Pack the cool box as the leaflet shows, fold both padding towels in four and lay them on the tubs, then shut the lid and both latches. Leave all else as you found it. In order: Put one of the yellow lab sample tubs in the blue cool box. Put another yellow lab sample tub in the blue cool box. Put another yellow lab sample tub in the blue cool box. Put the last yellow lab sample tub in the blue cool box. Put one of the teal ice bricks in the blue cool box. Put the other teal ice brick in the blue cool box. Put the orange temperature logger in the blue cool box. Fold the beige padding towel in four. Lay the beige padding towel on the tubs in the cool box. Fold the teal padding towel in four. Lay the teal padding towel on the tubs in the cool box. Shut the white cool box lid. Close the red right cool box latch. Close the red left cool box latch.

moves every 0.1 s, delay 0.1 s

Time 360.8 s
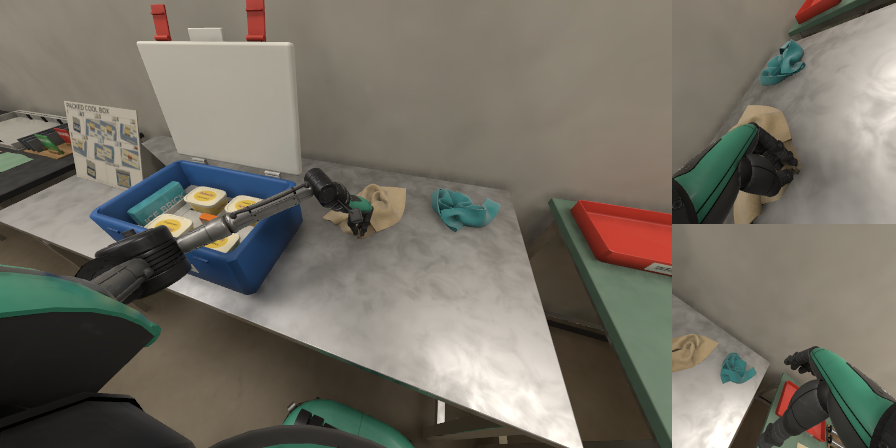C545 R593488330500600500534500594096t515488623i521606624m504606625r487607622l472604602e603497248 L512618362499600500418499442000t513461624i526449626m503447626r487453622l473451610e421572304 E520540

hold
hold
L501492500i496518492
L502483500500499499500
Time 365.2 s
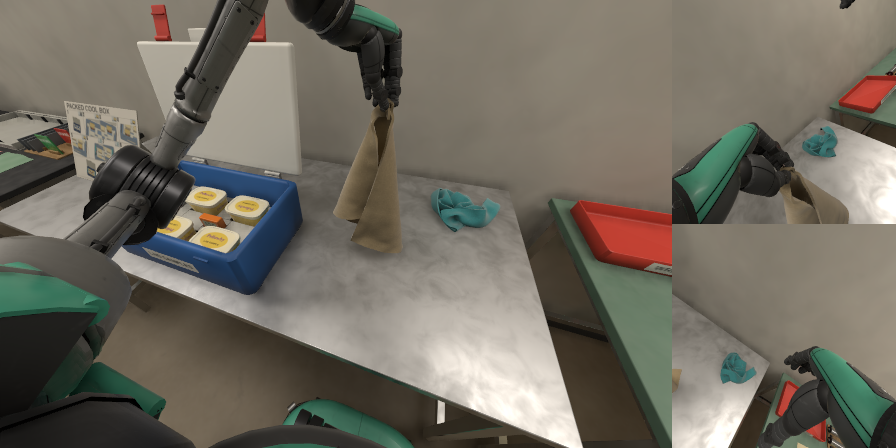C545 R593488330500600500534500594096t515488623i521606624m504606625r487607622l472604602e603498248 L521529352532595498437520425000t509461624i520448626m502447627r487453622l473451610e430546317 E520540

hold
hold
hold
hold
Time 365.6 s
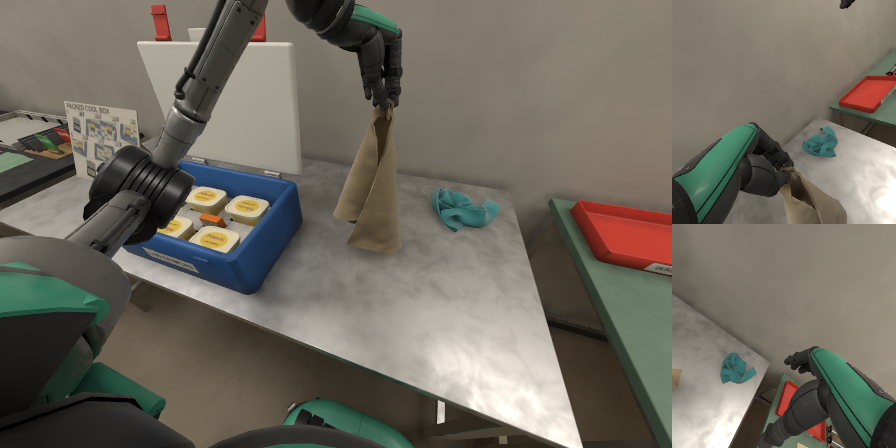C545 R593488330500600500534500594096t515488623i521606624m504606625r487607622l472604602e603498248 L521529352532595498437520425000t509461624i520448626m502447627r487453622l473451610e430546317 E520540

hold
hold
hold
hold
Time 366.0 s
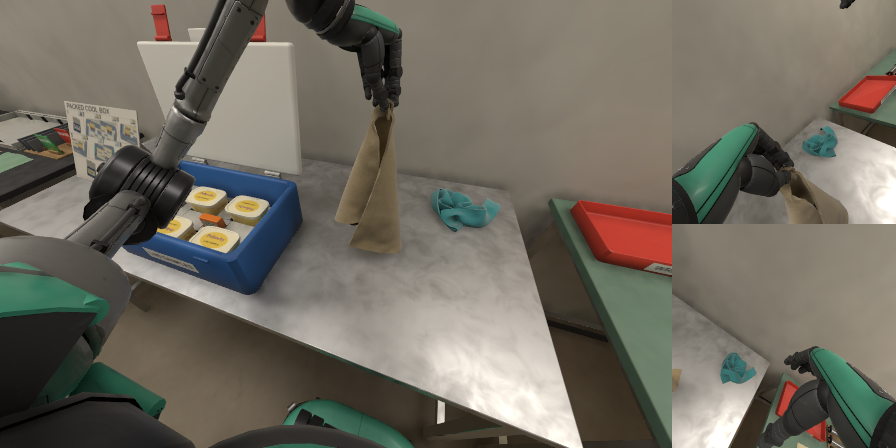C545 R593488330500600500534500594096t515488623i521606624m504606625r487607622l472604602e603498248 L521529352532595498437520425000t509461624i520448626m502447627r487453622l473451610e430546317 E520540

hold
hold
hold
hold
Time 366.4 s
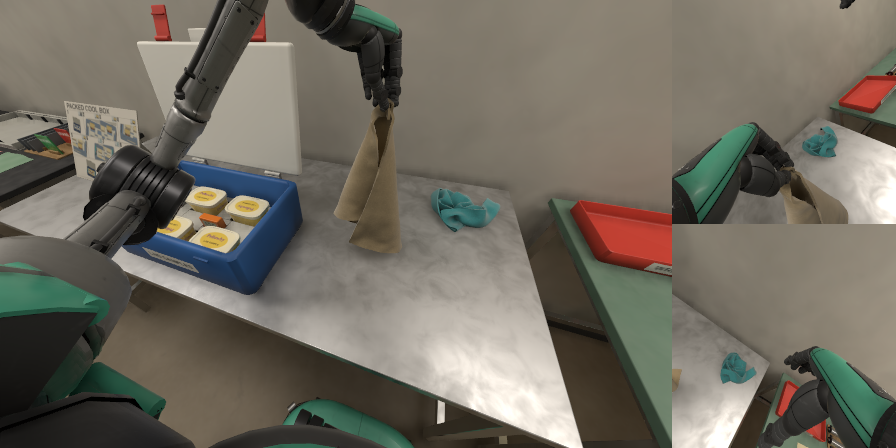C545 R593488330500600500534500594096t515488623i521606624m504606625r487607622l472604602e603498248 L521529352532595498437520425000t509461624i520448626m502447627r487453622l473451610e430546317 E520540

hold
hold
hold
hold
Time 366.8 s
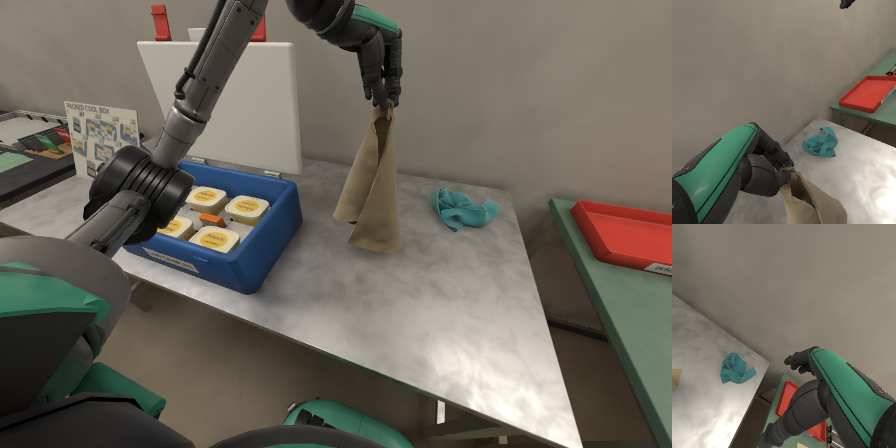C545 R593488330500600500534500594096t515488623i521606624m504606625r487607622l472604602e603498248 L521529352532595498437520425000t509461624i520448626m502447627r487453622l473451610e430546317 E520540

hold
hold
hold
hold
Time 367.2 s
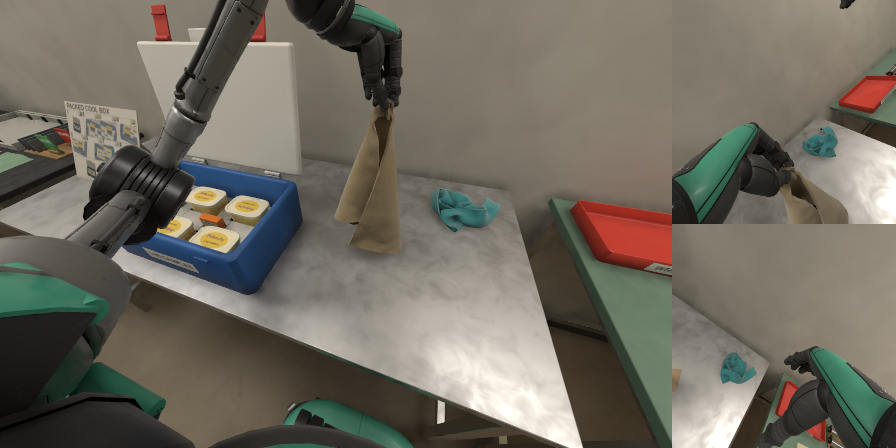C545 R593488330500600500534500594096t515488623i521606624m504606625r487607622l472604602e603498248 L521529352532595498437520425000t509461624i520448626m502447627r487453622l473451610e430546317 E520540

hold
hold
hold
hold
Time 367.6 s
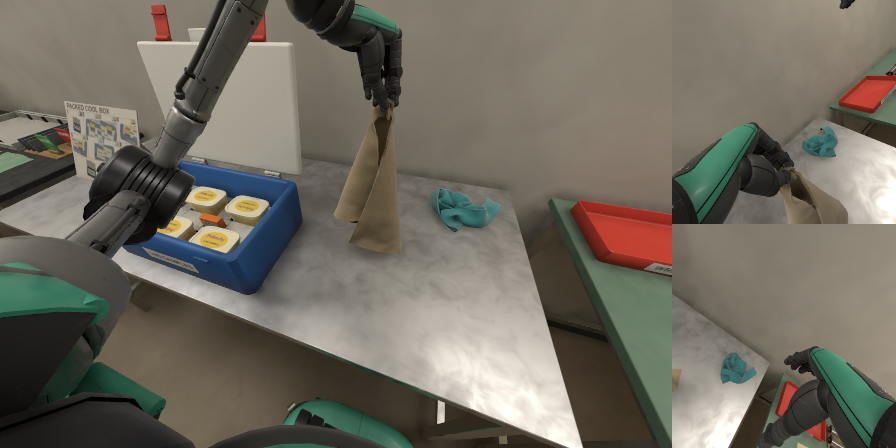C545 R593488330500600500534500594096t515488623i521606624m504606625r487607622l472604602e603498248 L521529352532595498437520425000t509461624i520448626m502447627r487453622l473451610e430546317 E520540

hold
hold
hold
hold
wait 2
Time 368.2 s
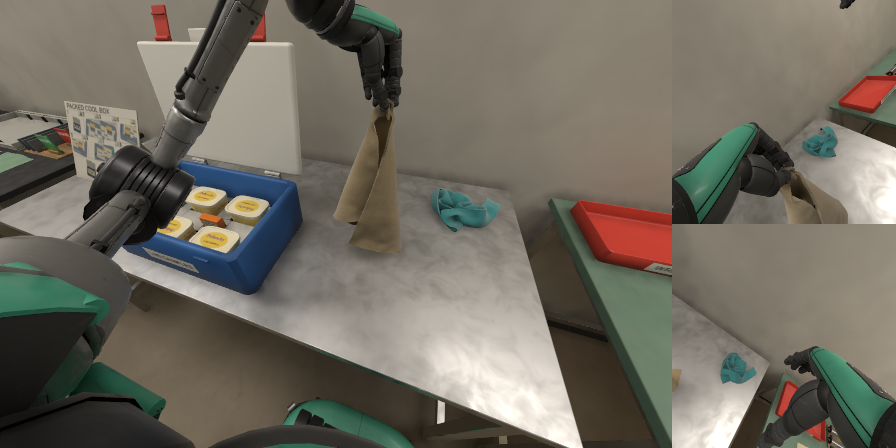C545 R593488330500600500534500594096t515488623i521606624m504606625r487607622l472604602e603498248 L521529352532595498437520425000t509461624i520448626m502447627r487453622l473451610e430546317 E520540

R499502501501500502500
R498507505502501505500
R497513508503502509500
R496519512503503513500
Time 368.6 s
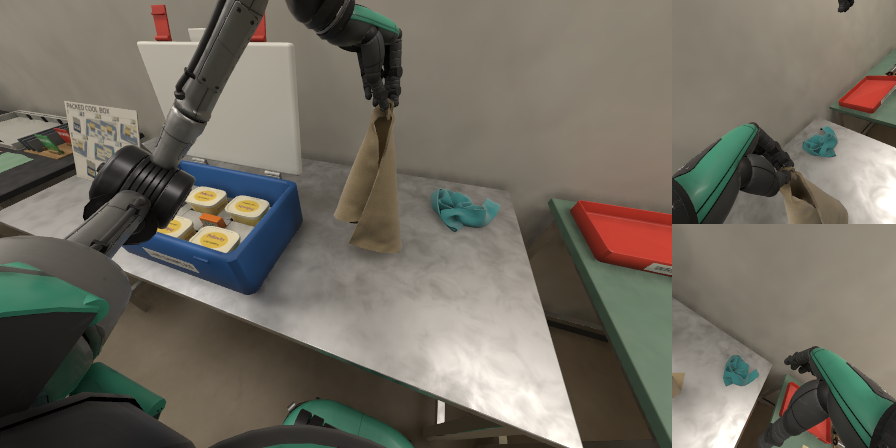C545 R592490332495600502535500594096t515488623i521606624m504606625r487607622l472604602e604499248 L521529352532595498437520425000t509461624i520448626m502447627r487453622l473451610e430546317 E520540

R494524514504504517500
R491529515505505522500
R490531514506506526500
R489532513505508531500
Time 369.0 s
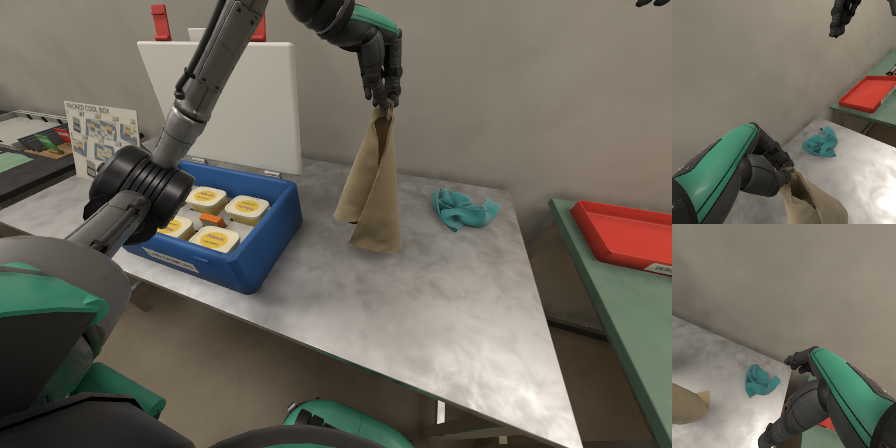C545 R588500338469595509540504592096t515488623i521606624m504606625r487607622l472604602e609507248 L521529352532595498437520425000t509461624i520448626m502447627r487453622l473451610e430546317 E520540

R489532510504511535500
R489531507502513538500
R489529503500514542500
R491526498498515545500
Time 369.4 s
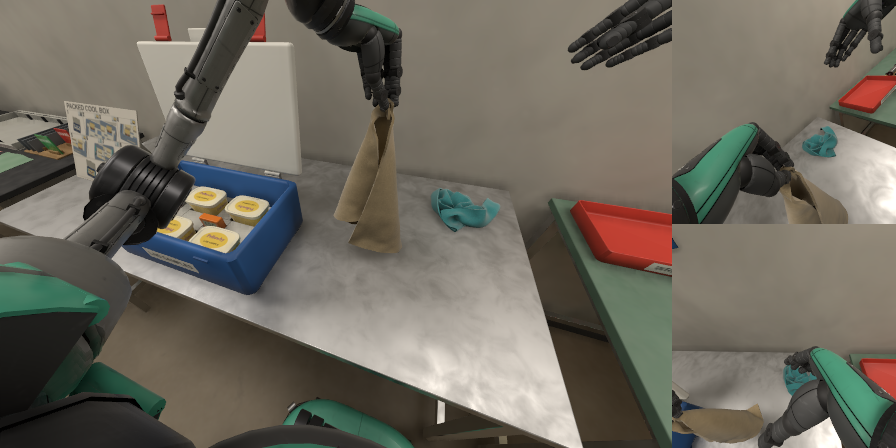C545 R582512342430568521548522585096t515488623i521606624m504606625r487607622l472604602e616522243 L521529352532595498437520425000t509461624i520448626m502447627r487453622l473451610e430546317 E520540

R494523494495517546500
R497520490492517547500e511534468
R498518487490517548500e509531464
R500517484488517548500e507525461
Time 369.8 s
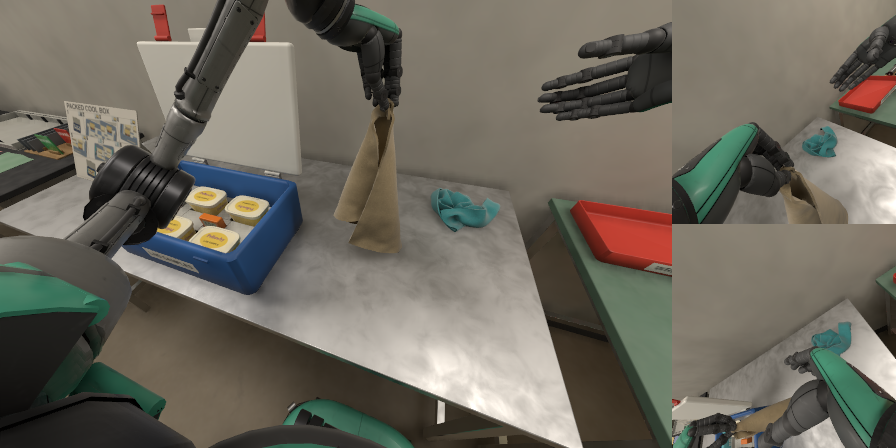C545 R578520340409516538540559570096t515488623i521606624m504606625r487607622l472604602e622536231 L521529352532595498437520425000t509461624i520448626m502447627r487453622l473451610e430546317 E520540

R502516483486516547500e505518460
R502516482485515546500e503511461
R502517482484514544500e501506463
R501517483483513542500e500501466
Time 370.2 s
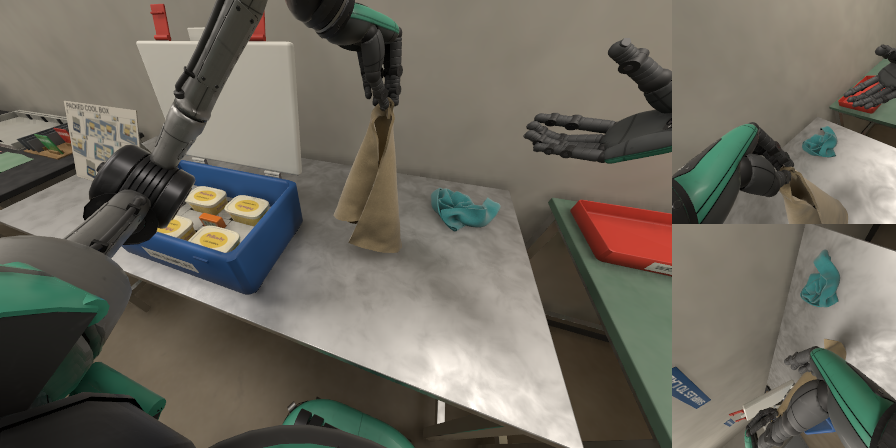C545 R580524334426469560504587550096t515488623i521606624m504606625r487607622l472604602e624544215 L521529352532595498437520425000t509461624i520448626m502447627r487453622l473451610e430546317 E520540

R499517483483511539500e499496469
R497518484483510536500e499493472
R496518486484509532500e499490476
R495518487485508529500e498490483
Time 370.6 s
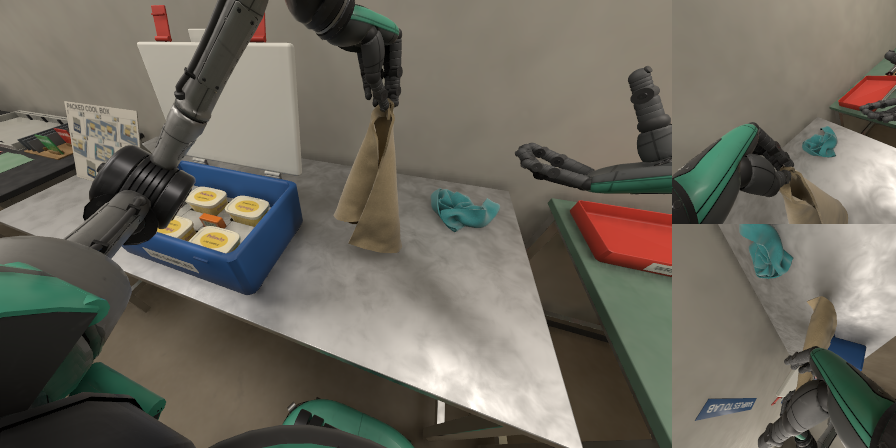C545 R581532328460454580462587531096t515488623i521606624m504606625r487607622l472604602e624543201 L521529352532595498437520425000t509461624i520448626m502447627r487453622l473451610e430546317 E520540

R495516489486507525500e499490484
R494514490488506521500 Le497498500
R495512492491505517500
R496509494493503512500
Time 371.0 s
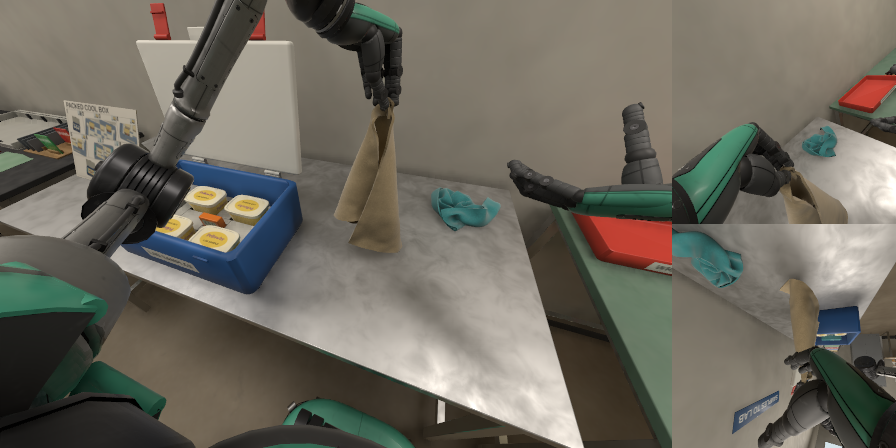C545 R580538324484461591436574521096t515488623i521606624m504606625r487607622l472604602e624538195 L521528352532595498437520425000t509461624i520448626m502447627r487453622l473451610e430545317 E520540

R497507496495502508500
hold
hold
R500500500
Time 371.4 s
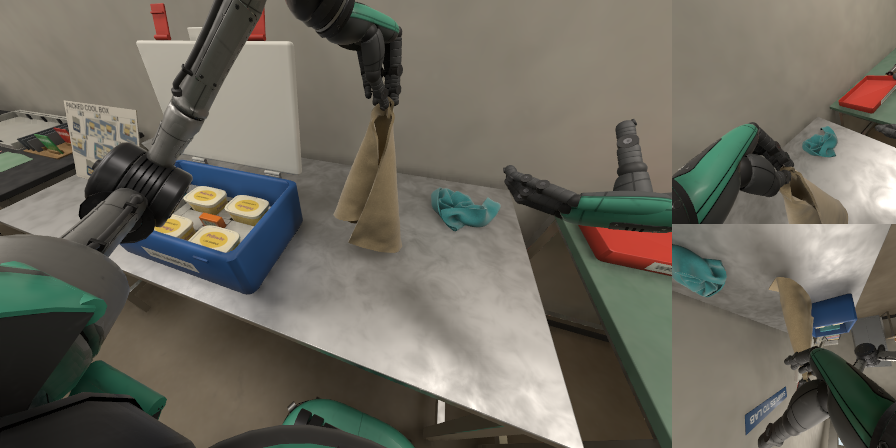C545 R579541323490465593429568518096t515488623i521606624m504606625r487607622l472604602e623536193 L521528352532595498437520425000t509461624i520448626m502447627r487453622l473451610e429545317 E520540

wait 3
R500499500500500501500
R501499501500501503500
R502499503499503508500
R502499506499505514500
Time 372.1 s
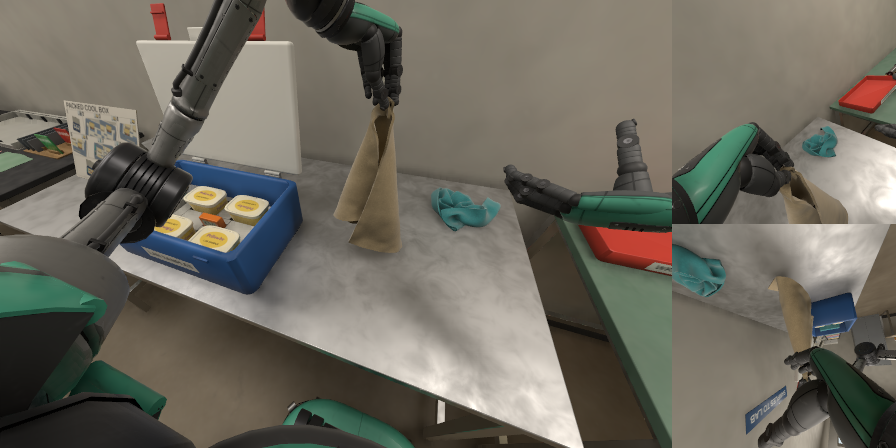C545 R579540323491465593428567519096t515488623i521606624m504606625r487607622l472604602e623536193 L521528352532595498437520425000t509461624i520448626m502447627r487453622l473451610e429545317 E520540

R503499508498507521500
R505500510497509527500
R506501511497510533500
R506503512497511539500e499522512
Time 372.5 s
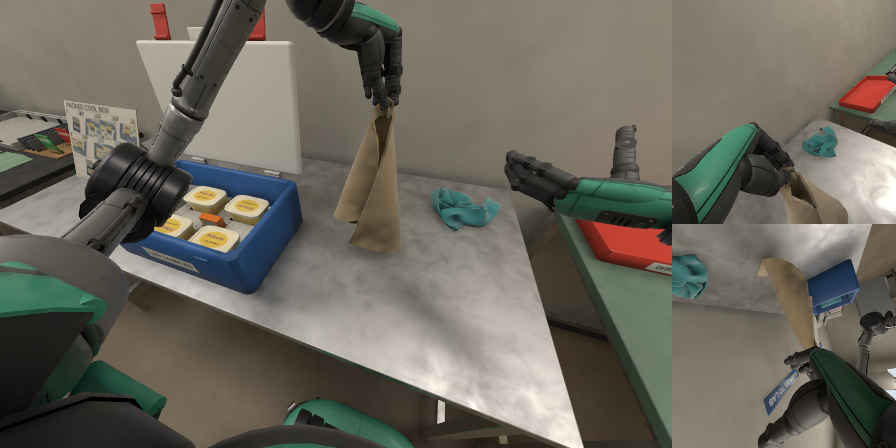C545 R581540326509468594415546524096t515488623i521606624m504606625r487607622l472604602e624540195 L521528352532595498437520425000t509461624i520448626m502447627r487453622l473451610e429545317 E520540

R506506512497511544500e498522513
R504506512498511548500e497523516
R503513511497511553500e496526517
R501517510497511557500e494527519
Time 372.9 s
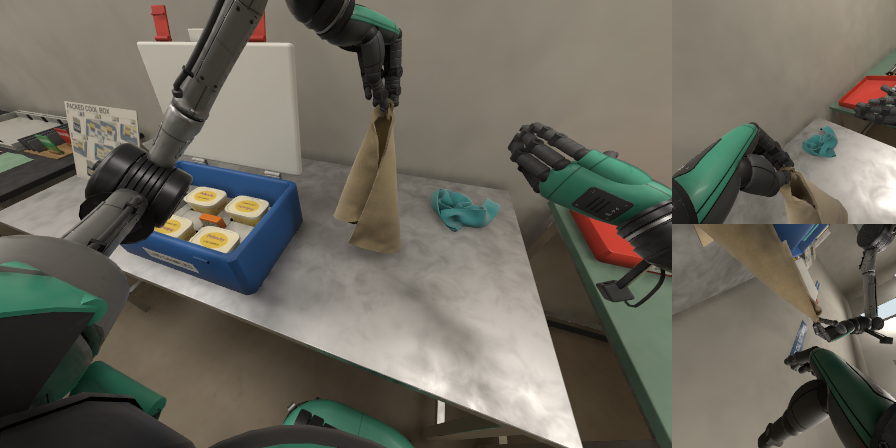C545 R585544331539487591408491538096t515488623i521606624m504606625r487607622l472604602e623550201 L521529352532595498437520425000t509461624i520448626m502447627r487453622l473451610e429545317 E520540

R498519509499511559500e492528521
R495521507500511560500e490528522
R491525504502511561500e489528523
R488527502503512560500e487526524
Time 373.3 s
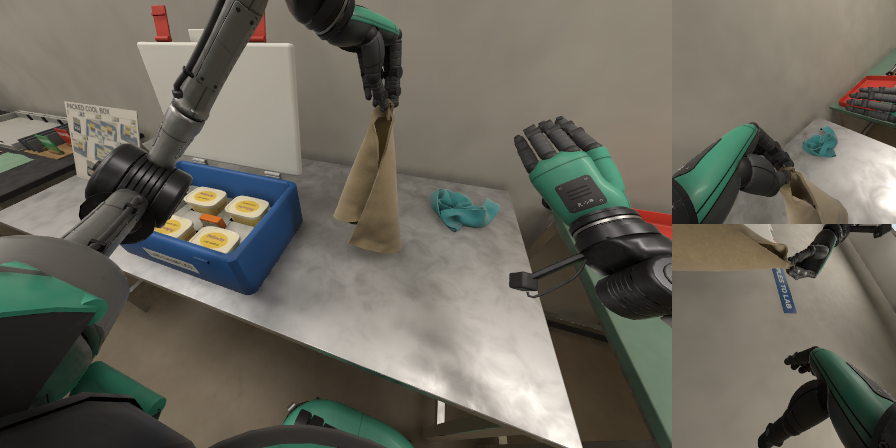C545 R585553335546527584450429550096t515488623i521606624m504606625r487607622l472604602e620562209 L521529352532595498437520425000t509461624i520448626m502447627r487453622l473451610e429545317 E520540

R485527500504513559500e485525525
R482526497505514557500e483523526
R479527494506515554500e482522526
R478525491506517549500e481520526
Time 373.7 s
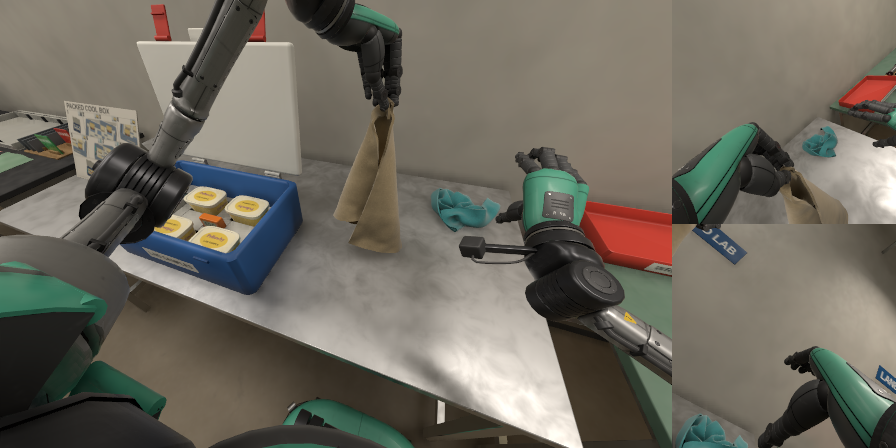C545 R578565335524554580529417547096t515488623i521606624m504606625r487607622l472604602e614571219 L521529352532595498437520425000t509461624i520448626m502447627r487453622l473451610e429545317 E520540

R478523489506517545500e481517525
R478521487506517540500e481515523
R479519485506517535500e481514521
R480516484505517530500e482512519
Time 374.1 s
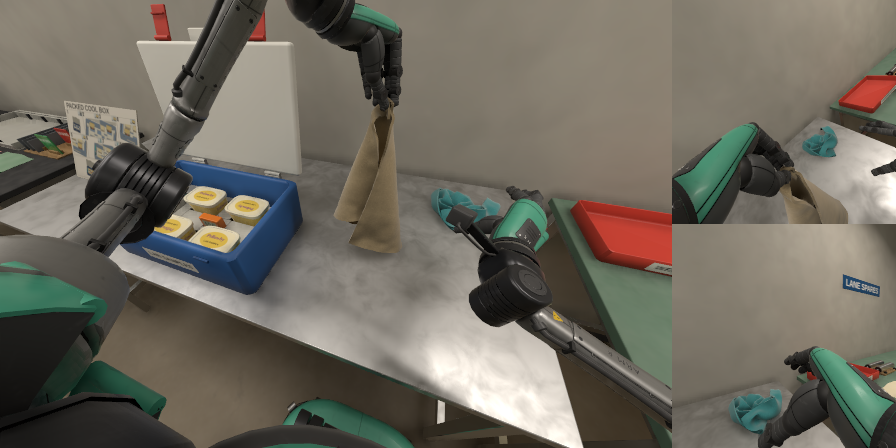C545 R569575331506556582583452527096t515488623i521606624m504606625r487607622l472604602e606579228 L521529352532595498437520425000t509461624i520448626m502447627r487453622l473451610e429545317 E520540

R482513484504516525500e483509517
R485510485504514521500e485507515
R487508486503512517500e488505512
R490506489502510512500e490504510
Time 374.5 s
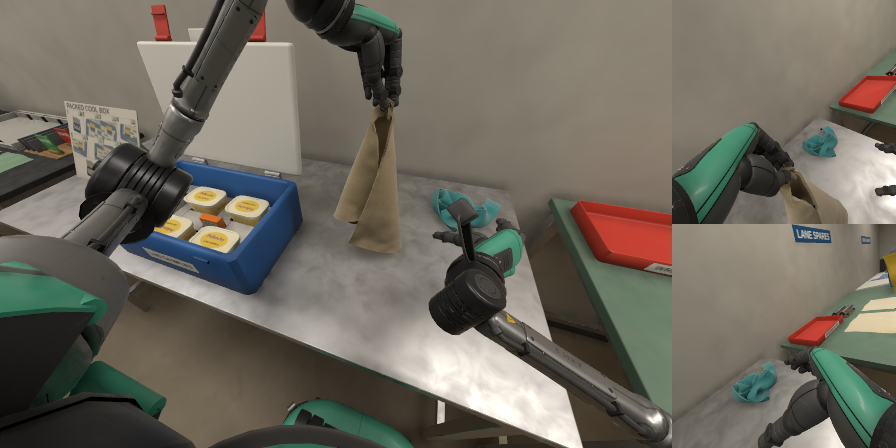C545 R561580324504552585599486503096t515488623i521606624m504606625r487607622l472604602e600583235 L521529352532595498437520425000t509461624i520448626m502447627r487453622l473451610e429545317 E520540

R493503492502507508500e493502507
R496502495501504505500e496502504
R498501497
hold
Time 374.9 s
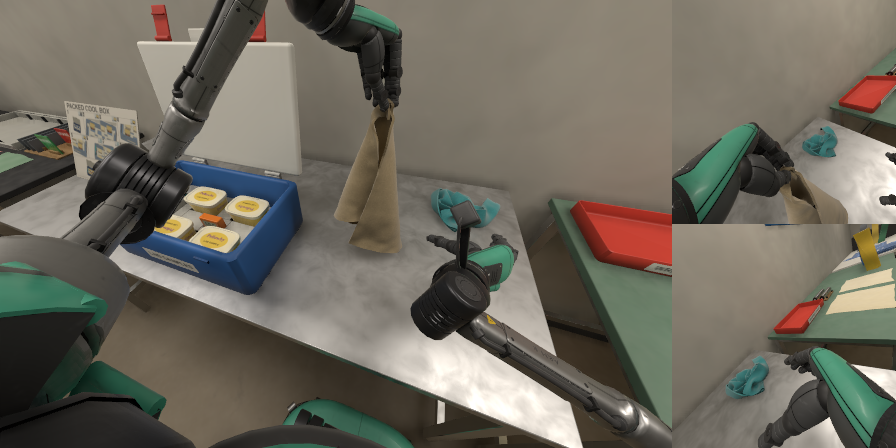C545 R558582321507550586600500492096t515488623i521606624m504606625r487607622l472604602e597584238 L521529352532595498437520425000t509461624i520448626m502447627r487453622l473451610e429545317 E520540

R500500500500500500500
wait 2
L501500499499497499500
L502500499499494499500
L505499499498490499500
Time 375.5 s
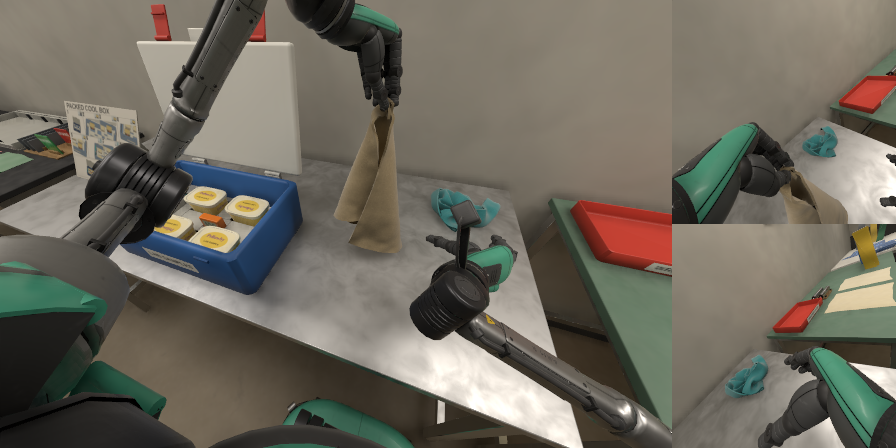C545 R558582321507550586600500492096t515488623i521606624m504606625r487607622l472604602e596584238 L521529352532595498438520424000t509461624i520448626m502447627r487453622l473451610e429545317 E520540

L507498500497487499500
L508499500496485499500t509471487
L508499501496485499500
L508498501496485499500
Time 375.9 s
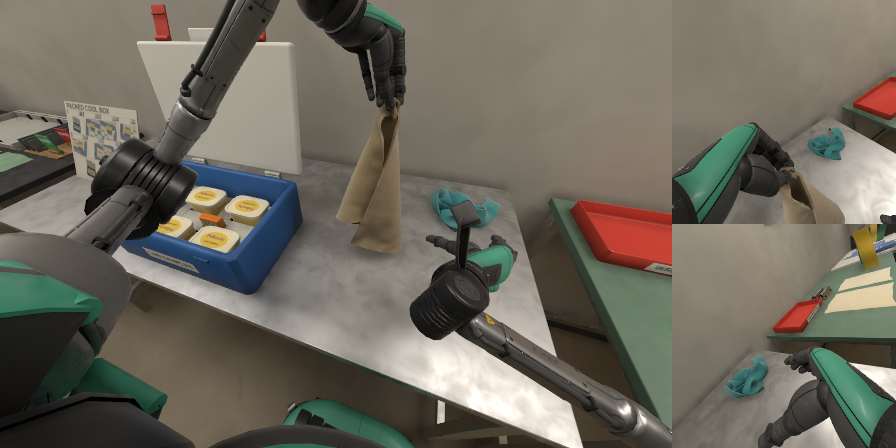C545 R558582321507550586600500492096t515488623i521606624m504606625r487607622l472604602e596584238 L523529352534594500452517414000t509461624i520448626m502446627r487453622l473451610e432544318 E520540

L507498501496485499500
L507498500496485499500
L506497501497485499500
L507497500497485499500
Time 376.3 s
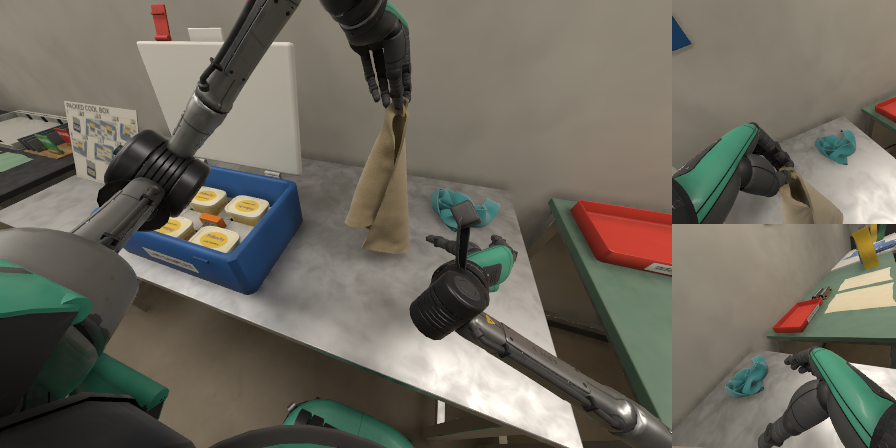C545 R558582321507550586600500492096t515488623i521606624m504606625r487607622l472604602e596584238 L527528353535594502472512405000t508461624i520449626m502446627r487452622l473451610e437541319 E520540

L507498500496484499500
L508498500496484499500
L508497500496485500500
L508497500496485500500e515486501
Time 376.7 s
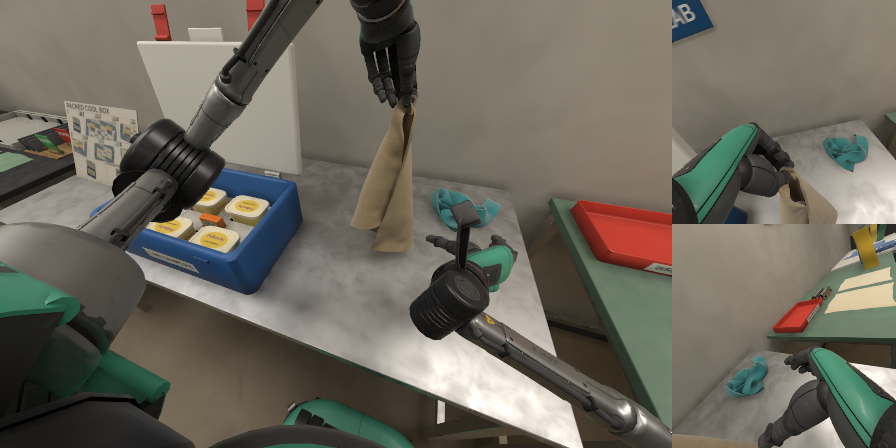C545 R558582321507550586600500492096t515488623i521606624m504606625r487607622l472604602e596584238 L530527353536593505494507400000t508461624i520449626m502446627r487452622l473451610e444538320 E520540

L508497500496485499500e511481500
L508498500496485499500e510479500
L507498500496485499500e510479499
L507499501496485499500e510481498
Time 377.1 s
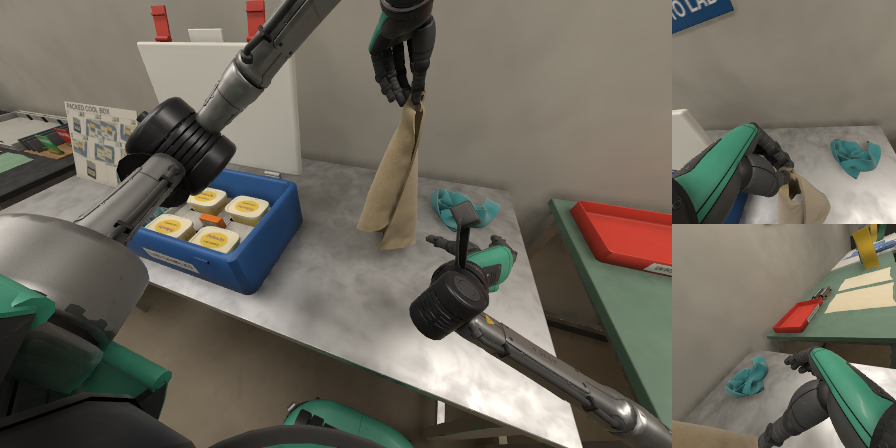C545 R558582321507550586600500492096t515488623i521606624m504606625r487607622l472604602e596584238 L533526353536593507515501401000t507461624i520449626m502446627r487452622l473451610e450531320 E520540

L507496501497485499500e512478497
L508498500497485499500e514481497
L507498500496485499500e514480496
L508498501496485499500e515481495
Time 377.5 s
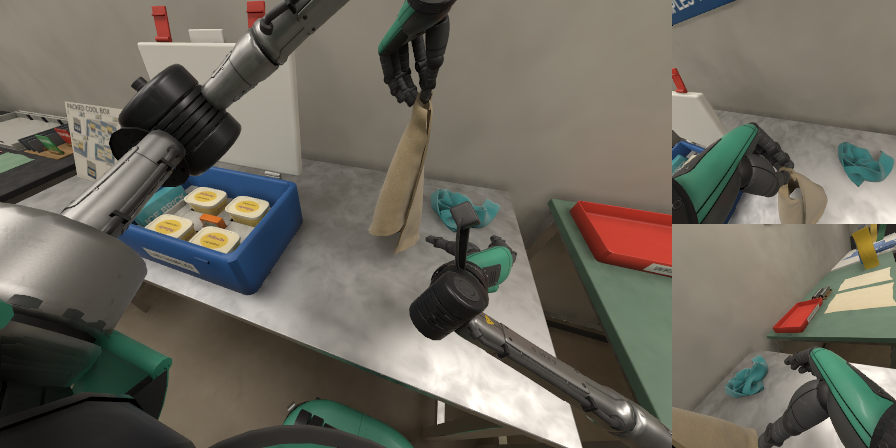C545 R558582321507550586600500492096t515488623i521606624m504606625r487607622l472604602e596585238 L536526354535593510536496407000t507461623i520450626m502445627r487452622l473451610e455523320 E520540

Re500498500 L508497501496485499500e515480493
Re500500500 L508499500496485499500e517482493
L508496499497485499500e518482492
L507497499496484499500e518484491
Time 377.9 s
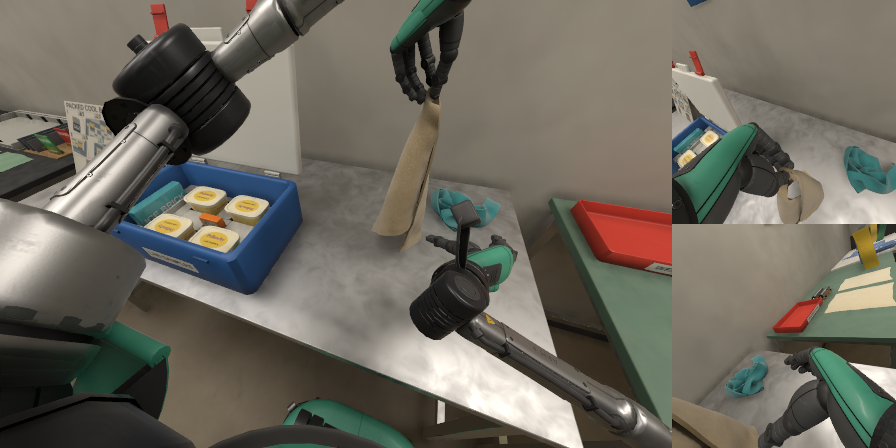C545 R558582321507550586600500492096t515488623i521606624m504606625r487607622l472604602e596584238 L539525354534593512555490417000t507461623i520450625m502445627r487451622l473451610e461515317 E520540

L507497499496485499500e517483490
L507498500496485499500e518484489
L508497501497485499500e518483487
L506498501497487499500e516485488
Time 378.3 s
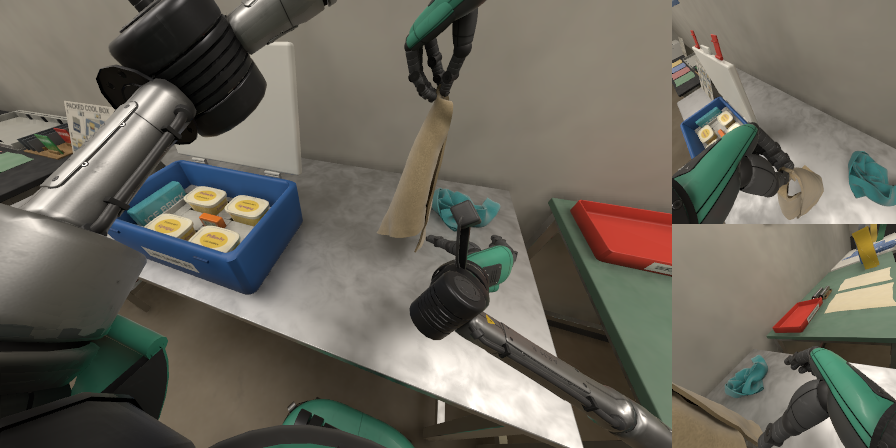C545 R558582321507550586600500492096t515488623i521606624m504606625r487607622l472604602e596584238 L542524354533593514571485432000t506461623i520450625m502445627r487451622l473451610e468508313 E520540

L505498500498490499500e513489490
L503498500499495499500
hold
hold
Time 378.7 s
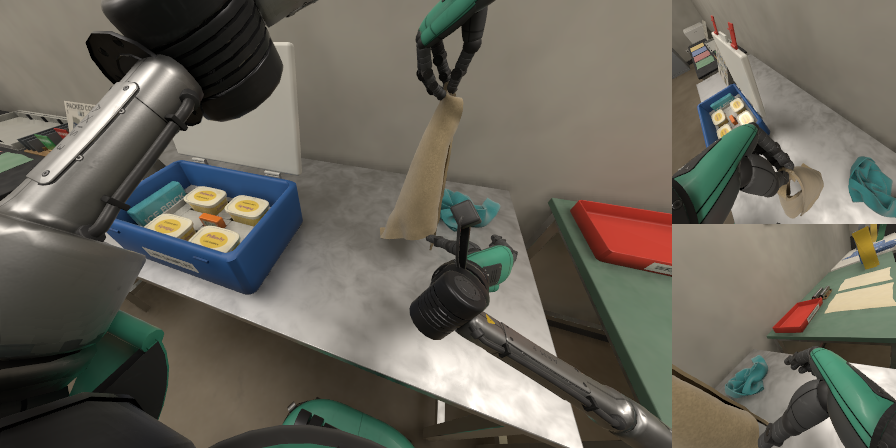C545 R558582321507550586600500492096t515488623i521606624m504606625r487607622l472604602e596584238 L544524354532594516580482443000t506461623i520451625m502445627r487451622l473451610e474504309 E520540

hold
hold
hold
hold
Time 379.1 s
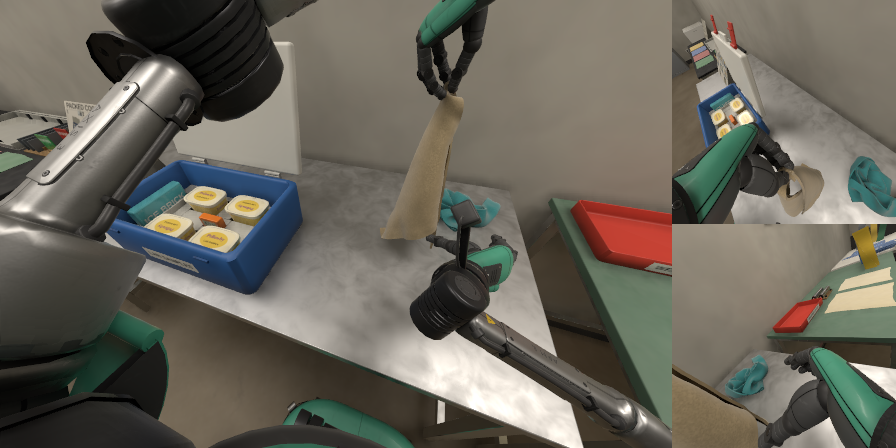C545 R558582321507550586600500492096t515488623i521606624m504606625r487607622l472604602e596584238 L545524354532593516580482443000t506461623i520451625m502445627r487451622l473451610e474504309 E520540

hold
hold
L500499500499499500500
hold
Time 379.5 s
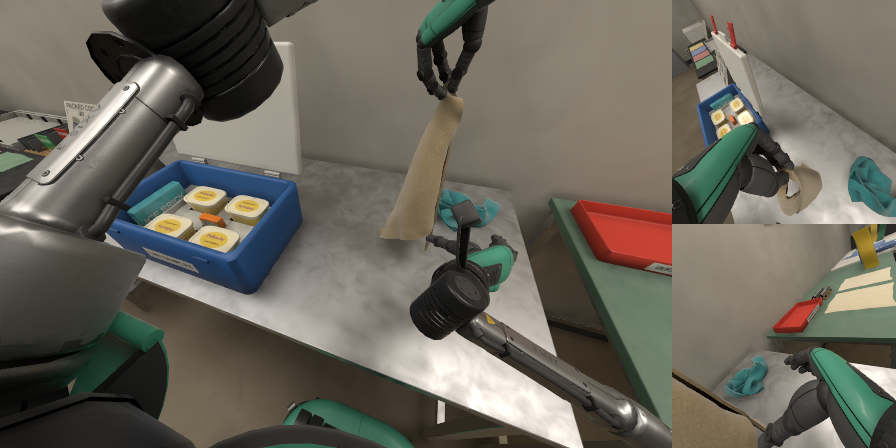C545 R558582321507550586600500492096t515488623i521606624m504606625r487607622l472604602e596584238 L545524354532593516580482443000t506461623i520451625m502445627r487451622l473451610e474504309 E520540

L500499499500500500500
hold
L499500500
hold
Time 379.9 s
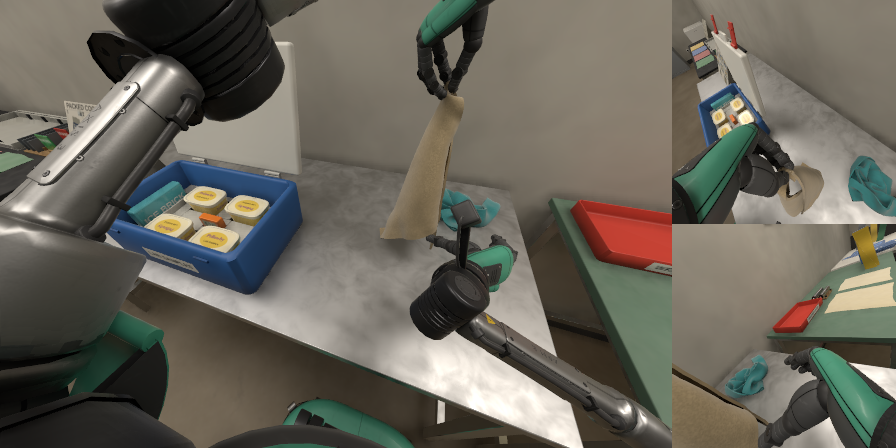C545 R558582321507550586600500492096t515488623i521606624m504606625r487607622l472604602e596584238 L545523354532594515580482443000t506461623i520451625m502445627r487451622l473451610e474504309 E520540

hold
hold
hold
hold
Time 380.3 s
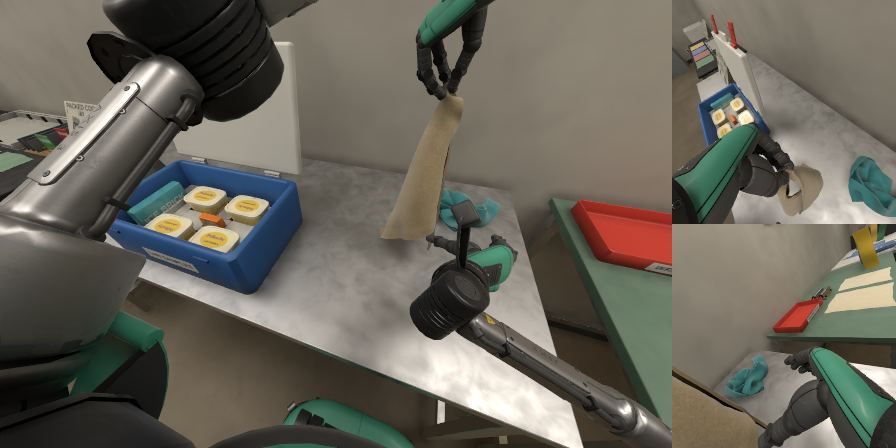C545 R558582321507550586600500492096t515488623i521606624m504606625r487607622l472604602e596584238 L544524354532594515580482443000t506461623i520451625m502445627r487451622l473451610e474504309 E520540

hold
hold
hold
hold
